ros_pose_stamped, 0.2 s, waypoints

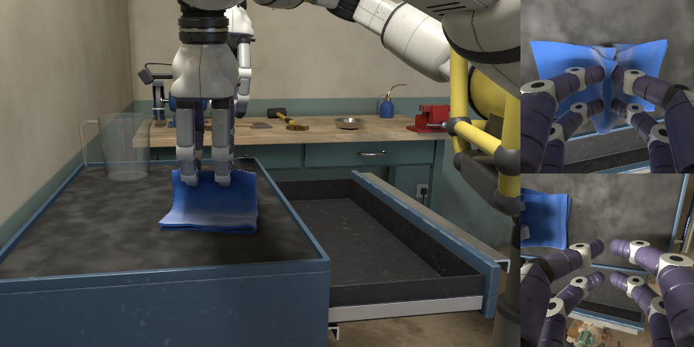R 664 -166 1122, -4 28 -96, 32 -91 -28, 8, tips 29 -16 234, 29 17 235, -29 17 234, -29 -17 234. L 636 118 1028, 2 -12 -99, 15 -98 12, 4, tips 30 15 232, 29 -14 232, -29 -15 232, -29 15 232. Camera 404 945 1242, 16 -96 -24, -99 -16 0
right_pose: {position: {x: 0.6639, y: -0.1662, z: 1.1217}, orientation: {x: -0.976, y: -0.163, z: -0.004, w: 0.143}}
right_gripper: {position: 0.0077}
right_thumb: {thumb_x: 0.0291, thumb_y: -0.0163, thumb_z: 0.2345}
right_index: {index_x: 0.0295, index_y: 0.0170, index_z: 0.2346}
right_middle: {middle_x: -0.0295, middle_y: 0.0169, middle_z: 0.2344}
right_ring: {ring_x: -0.0295, ring_y: -0.0166, ring_z: 0.2342}
left_pose: {position: {x: 0.6357, y: 0.1180, z: 1.0283}, orientation: {x: 0.995, y: 0.074, z: 0.007, w: 0.059}}
left_gripper: {position: 0.0040}
left_thumb: {thumb_x: 0.0298, thumb_y: 0.0153, thumb_z: 0.2324}
left_index: {index_x: 0.0295, index_y: -0.0143, index_z: 0.2319}
left_middle: {middle_x: -0.0295, middle_y: -0.0149, middle_z: 0.2319}
left_ring: {ring_x: -0.0295, ring_y: 0.0150, ring_z: 0.2320}

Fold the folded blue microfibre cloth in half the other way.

right_pose: {position: {x: 0.6642, y: -0.1663, z: 1.1212}, orientation: {x: -0.976, y: -0.163, z: -0.003, w: 0.143}}
right_thumb: {thumb_x: 0.0300, thumb_y: -0.0171, thumb_z: 0.2345}
right_index: {index_x: 0.0295, index_y: 0.0170, index_z: 0.2342}
right_middle: {middle_x: -0.0295, middle_y: 0.0171, middle_z: 0.2342}
right_ring: {ring_x: -0.0295, ring_y: -0.0162, ring_z: 0.2343}
left_pose: {position: {x: 0.6416, y: 0.0865, z: 1.0830}, orientation: {x: 0.983, y: 0.075, z: 0.010, w: 0.169}}
left_gripper: {position: 0.0000}
left_thumb: {thumb_x: 0.0298, thumb_y: -0.0084, thumb_z: 0.2212}
left_index: {index_x: 0.0295, index_y: 0.0214, index_z: 0.2130}
left_middle: {middle_x: -0.0295, middle_y: 0.0205, middle_z: 0.2140}
left_ring: {ring_x: -0.0295, ring_y: -0.0203, ring_z: 0.2138}
